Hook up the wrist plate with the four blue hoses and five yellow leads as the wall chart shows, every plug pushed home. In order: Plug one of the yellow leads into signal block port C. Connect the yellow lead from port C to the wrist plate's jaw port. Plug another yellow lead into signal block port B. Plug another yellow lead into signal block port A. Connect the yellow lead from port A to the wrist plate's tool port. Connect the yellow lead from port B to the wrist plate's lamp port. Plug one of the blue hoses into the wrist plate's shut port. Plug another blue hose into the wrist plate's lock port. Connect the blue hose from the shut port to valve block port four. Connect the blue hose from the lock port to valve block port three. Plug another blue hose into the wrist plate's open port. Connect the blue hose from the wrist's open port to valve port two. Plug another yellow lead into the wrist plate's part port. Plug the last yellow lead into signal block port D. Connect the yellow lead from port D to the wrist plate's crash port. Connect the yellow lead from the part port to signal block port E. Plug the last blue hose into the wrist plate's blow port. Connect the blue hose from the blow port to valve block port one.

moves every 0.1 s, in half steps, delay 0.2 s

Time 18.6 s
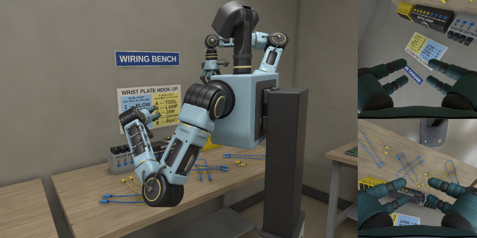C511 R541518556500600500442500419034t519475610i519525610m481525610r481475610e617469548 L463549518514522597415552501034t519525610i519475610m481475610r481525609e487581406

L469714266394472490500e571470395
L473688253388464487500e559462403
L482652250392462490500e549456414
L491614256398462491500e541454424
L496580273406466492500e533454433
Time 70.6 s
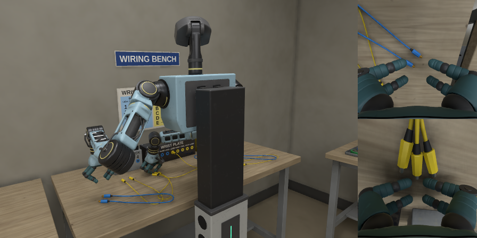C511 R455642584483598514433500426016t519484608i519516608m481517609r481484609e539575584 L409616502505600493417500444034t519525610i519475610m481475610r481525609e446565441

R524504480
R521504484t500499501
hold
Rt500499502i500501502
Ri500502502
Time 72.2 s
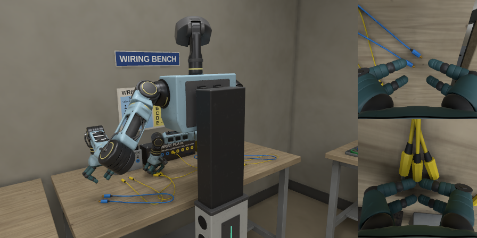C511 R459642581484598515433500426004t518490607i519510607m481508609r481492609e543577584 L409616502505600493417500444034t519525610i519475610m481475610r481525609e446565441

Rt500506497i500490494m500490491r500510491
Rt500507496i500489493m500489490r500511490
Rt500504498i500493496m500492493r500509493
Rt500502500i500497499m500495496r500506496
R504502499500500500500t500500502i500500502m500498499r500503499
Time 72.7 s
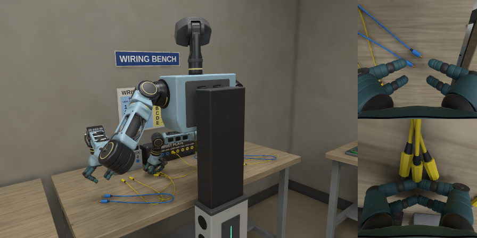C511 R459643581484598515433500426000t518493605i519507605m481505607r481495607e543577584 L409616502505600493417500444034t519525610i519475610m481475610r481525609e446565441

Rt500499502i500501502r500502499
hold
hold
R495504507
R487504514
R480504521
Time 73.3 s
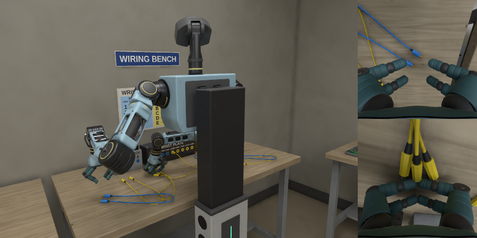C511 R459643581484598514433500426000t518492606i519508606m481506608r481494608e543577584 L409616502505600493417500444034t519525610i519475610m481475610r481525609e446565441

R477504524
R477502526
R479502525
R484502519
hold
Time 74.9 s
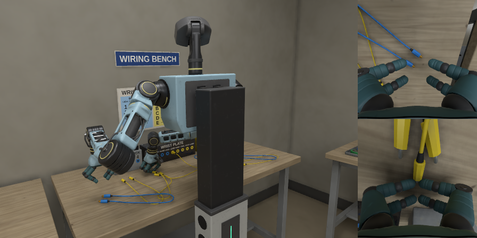C511 R453643587484597515433500426007t518488606i519511606m481510608r481490608e537574584 L409616502505600493417500444034t519525610i519475610m481475610r481525609e446565441

R522502482t500493503i500508503
R522502480t500499502i500503502
R519502485t500502500i500496499m500496498r500504498
R512504490t500508496i500488494m500490493r500511493
Rt500511492i500483488m500485488r500516488
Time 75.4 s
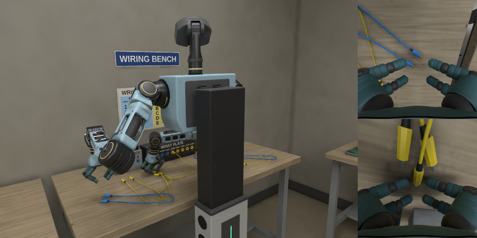C511 R455642584483597515433500426025t518479609i519521609m481517609r481483609e539575584 L409616502505600493417500444034t519525610i519475610m481475610r481525609e446565441

Rt500509494i500486491m500489491r500512491
Rt500497503i500506506m500509506r500491506
Ri500510508r500488508
Rt500496504i500512508
Rt500496504
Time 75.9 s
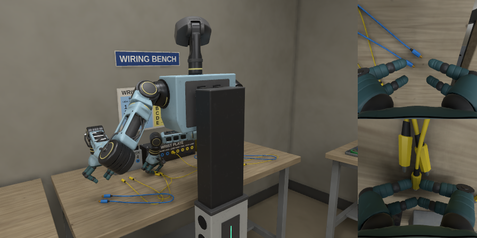C511 R456642583484597515433500426011t518485607i519512605m481509604r481491604e540576584 L409616502505600493417500444034t519525610i519475610m481475610r481525609e446565441

Ri500506504
Rm500501500
Rt500504501i500498502m500495500r500505500
R504506503i500496501
R504508503t500505500i500495500m500495500
Rt501506499i500495500m500495500r500505500
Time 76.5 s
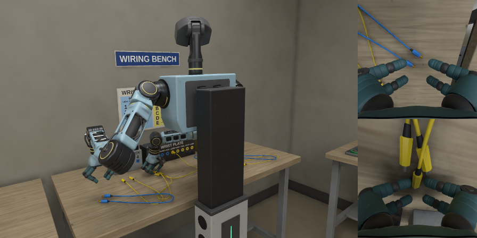C511 R456642583484598515433500426019t518483609i519518609m481517609r481483609e540576584 L410616502505600493417500444034t519525610i519475610m481475610r481525609e446565441

Ri500495500m500495500r500505500
Rt500499500i500501500m500495500r500505500
R502508500i500501500m500495500r500505500
Rm500495500r500505500
Rt500503499i500496499m500496497r500503497
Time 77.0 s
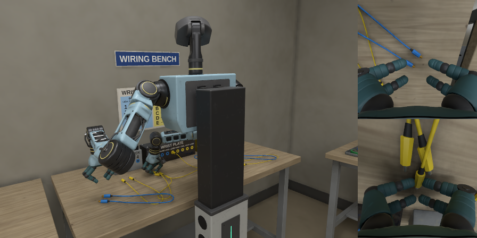C511 R456642583484598515433500426009t519489609i519514609m481509609r481490609e540576584 L410615502505600493417500444034t519525610i519475610m481475610r481525609e446565441

Rt500506497i500491496m500493493r500507493
Rt500509495i500487493m500489489r500511490
Ri500488493r500510491
hold
Rm500491492
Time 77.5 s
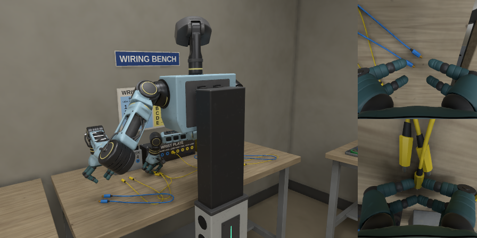C511 R456642583484598515433500426007t518490607i519513607m481505608r481494607e540576584 L409616502505600493417500444034t519525610i519475610m481475610r481525609e446565441

R506492503
R507472503502502500500
R520460512500510500500e516496521
R538460524500524500500t500505497i500492496m500494495r500506496
R556472535500536500500t500506497i500491495m500493495r500507495
R567486543500542500500t500507496i500489493m500492493r500508494
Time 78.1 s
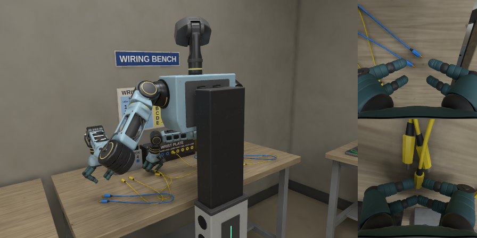C511 R457639584484597515432500427007t518490608i519513608m481505607r481495607e541576585 L409616502505600493417500444034t519525610i519475610m481475610r481525609e446565441

R573494546500546500500t500508495i500488492m500490492r500509493
R574498549500546500500
R574502549500548500500
R572508548500546500500r500509492
R562522540500540498500
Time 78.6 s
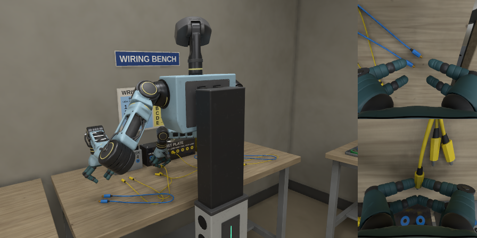C511 R468636591488597518416500446007t518490608i519513608m481505607r481495607e552577589 L410615502505600493417500444034t519525610i519475610m481475610r481525609e446565441

R542538526500526498500t500506495i500490493m500492493r500508494
R524540515t500504497i499493496m500496496r500504497
R511530506502506500500t500503498i499495497m500497497r500503498
hold
Rm500496498
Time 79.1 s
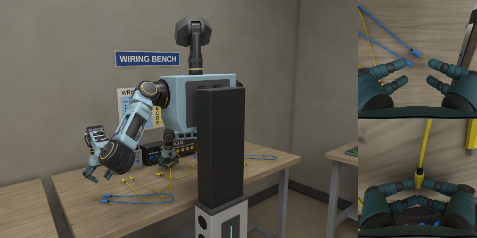C511 R480641600494598521405500470007t518490608i519513608m481505607r481494607e559578588 L410615502505600493417500444034t519525610i519475610m481475610r481525609e446565441

Ri499493497m500495497r500504497
Rt500505497i499492496m500494496r500506496
Rt500506496i499491495m500493494r500507495
Rt500505497i500492496m500494495r500506496
Rt500502499i500497499m500498499r500502499
Rt500499500i500501500m500501500r500499500
Rt500496500i500504500m500504500r500496500
Rt500494500i500506500m500505500r500495500
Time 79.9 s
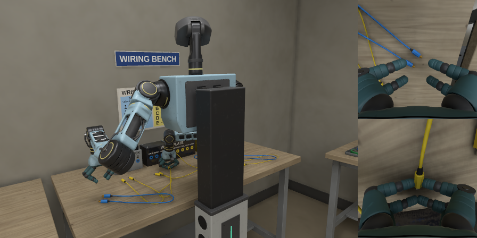C511 R480642600493597521404500472008t518490608i519514608m481506607r481494607e560578588 L409616502505600493417500444034t519525610i519475610m481475610r481525609e446565441

Rt500484502i500514504m500517501r500483501
Rt500483503i500516506m500516502r500484502
Rt500483503i500516506
Rt500488503i500514506
Ri500513505m500503500
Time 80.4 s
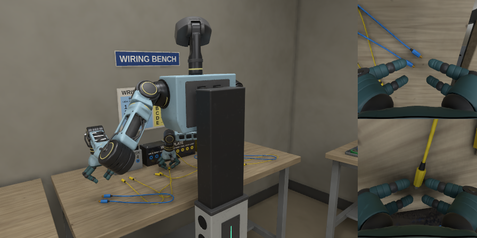C511 R480642600493597521404500472028t518478608i519522608m481519609r481481609e560578588 L409616502505600493417500444034t519525610i519475610m481475610r481525609e446565441

Rt500490502i500513505r500498500
Ri500513505
R502504500i500513505
R502492498i500514505
R503478494498500498500i500514505
R506472481489504496500t500495501i500507503
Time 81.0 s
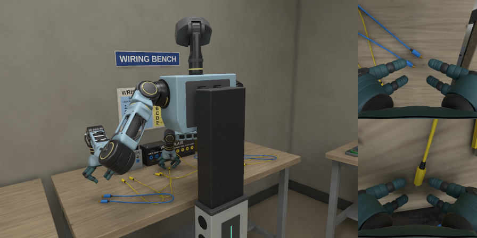C511 R480641600493598521404499471036t518474610i519526610m481525610r481475609e560578588 L410616502505600493417500444034t519525610i519475610m481475610r481525609e446565441

R511474465479506494500t500503498i500492496m500494498r500506498
R515484452469510492500t500510495i500481489m500487494r500513494
R517494444465510491500t500502499i500496497m500501501r500499501
R516500446465510491500t500500499i500500499m500503501r500497501
R513502452469508492500t500496501i500506501m500508503r500492503
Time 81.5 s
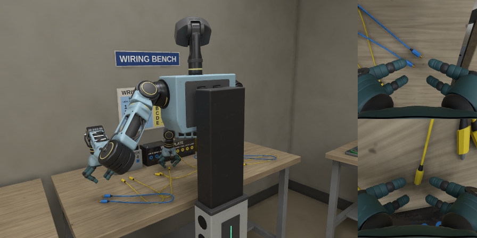C511 R481638595496599512403500474032t518476610i519524611m481521608r481479608e560579588 L409616502505600493417500444034t519525610i519475610m481475610r481525609e446565441

R510502467479506494500
hold
R503500493494502499500
hold
hold
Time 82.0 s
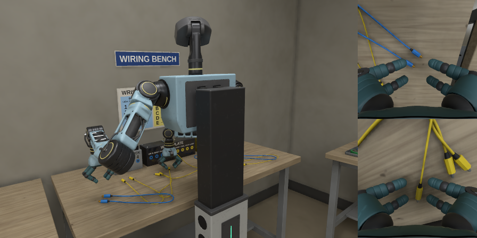C511 R484638587501600494402500480034t518475609i519525610m481525610r481475609e559580586 L409616502505600493417500444034t519525610i519475610m481475610r481525609e446565441

hold
hold
R499500496500508500500
R495502493500516500500
R494512491500520500500
R495522493500520500500
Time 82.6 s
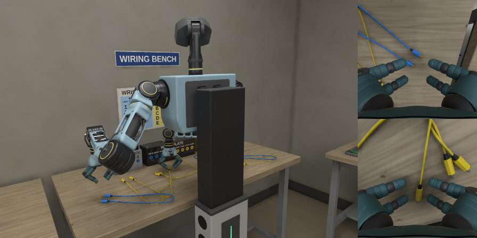C511 R484638586502600493402500480034t518475609i519525610m481525610r481475609e559580585 L409616502505600493417500444034t519525610i519475610m481475610r481525609e446565441

R499520496
R501512496
hold
hold
hold
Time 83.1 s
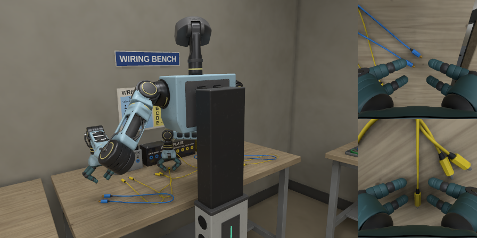C511 R482641585501600492400500491034t518475609i519525610m481525610r481475609e558581583 L409616502505600493417500444034t519525610i519475610m481475610r481525609e446565441

hold
hold
hold
R500500500
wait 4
R504508499t500505500i500496500m500496500r500505500
R504514499
R504514499t500505500m500496500
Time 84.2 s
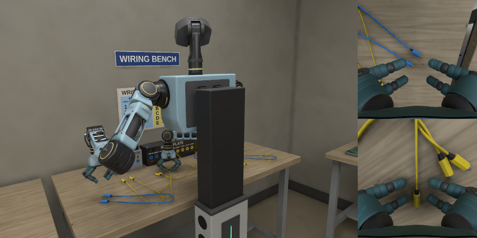C511 R482641585501600492400500492034t518475609i519525610m481525610r481475609e558581583 L409616502505600493417500444034t519525610i519475610m481475610r481525609e446565441

Rt500505500i500494500m500494500r500505500
Rt500505500m500495500r500505500
Rt500505500i500494500m500495500r500505500
Rt500505499i500494499m500495500r500505500
R504504501t500505499i500494499m500495500r500505500
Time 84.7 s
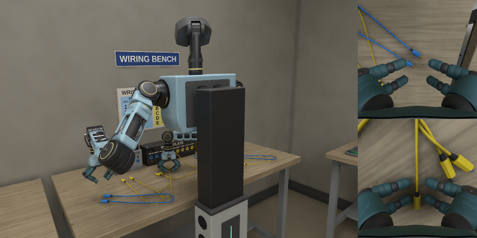C511 R482643585501600493400500492020t518483609i519519610m481519609r481482609e558581583 L409616502505600493417500444034t519525610i519475610m481475610r481525609e446565441

Rt500505500i500495500m500496501r500504501
Rt500505500i500495500m500496501r500504501
Rt500505501i500495500m500501501r500499501
Rt500505500i500495500
Rt500504500i500495500
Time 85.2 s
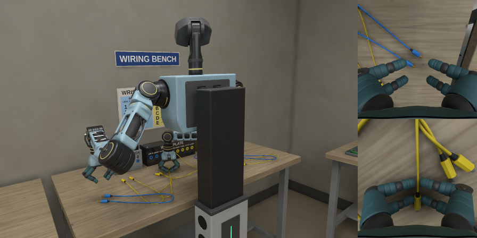C511 R482643585501600493400500492005t518490609i519511609m481513609r481487609e558581583 L409616502505600493417500444034t519525610i519475610m481475610r481525609e446565441

Rt500505500i500495500
Rt500506499i500494499
Rt500501499i500498499m500500501r500500501
Rt500505495i500492494m500494497r500506497
Rt500508493i500487490m500489494r500511494
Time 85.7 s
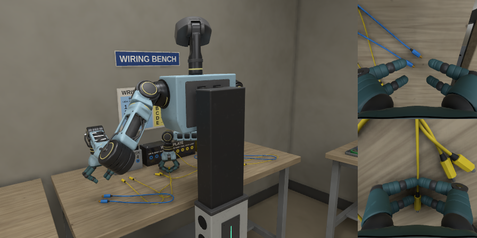C511 R482643585501600493400500492000t519494611i519508611m481514608r481487608e558581583 L409616502505600493417500444034t519525610i519475610m481475610r481525609e446565441

Rt500510491i500485487m500486491r500514491
hold
Rm500488492r500512492
R502490500
R502468500
R509436506
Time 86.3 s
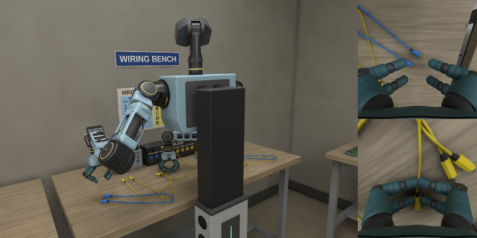C511 R482643585501600493400500492000t519495609i519507610m481512608r481489608e558581583 L409616502505600493417500444034t519525610i519475610m481475610r481525609e446565441

R520402512500498502500
R547394533500492500500r500512491
R582410560498484500500
R612440584498478498500
R630468600498474498500
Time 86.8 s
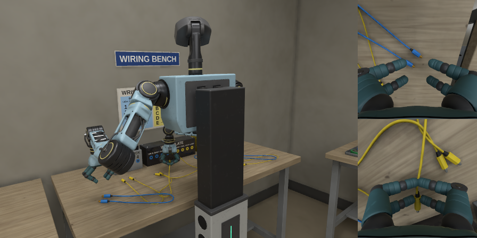C511 R484630587500600493400499491000t519495609i519507610m481512608r481489608e561580586 L409616502505600493417500444034t519525610i519475610m481475610r481525609e446565441

R638486608498472498500
R642494608498472498500
R642496608500472498500
R642498608500472498500
R640498610500472500500
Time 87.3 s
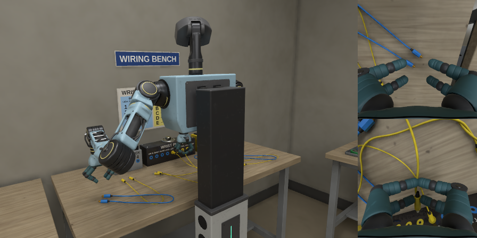C511 R508623606501600492403499474000t519495609i519507610m481512608r481489608e582572594 L410615502505600493417500444034t519525610i519475610m481475610r481525609e446565441

R640498610500472500500
R640500612500472500500
R637502613500472498500
R619514612502474498500
R585534610502478498500
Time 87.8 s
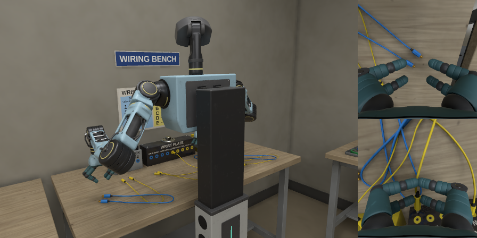C511 R533623626503600492409499458000t519495609i519507610m481512608r481489608e601557597 L410615502505600493417500444034t519525610i519475610m481475610r481525609e446565441

R545544598
R505542582502492498500
R485528558
R484514532502498498500
hold
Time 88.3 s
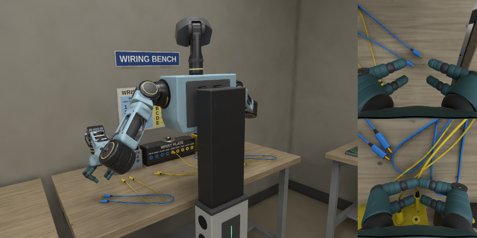C511 R552629649504600492417499444000t519495609i519507610m481512608r481489608e600555600 L410615503505600493417500444034t519525610i519475610m481475610r481525609e446565441

R496500501
hold
hold
hold
hold
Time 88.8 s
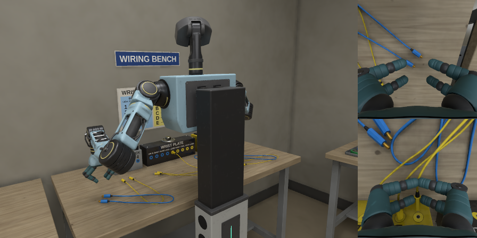C511 R550631653505600493417500444000t519496609i519507610m481512608r481489608e596557602 L410615502505600493417500444034t519525610i519475610m481475610r481525609e446565441

hold
R493500505
R488500512502502500500
R484500517t500509493
R484498519
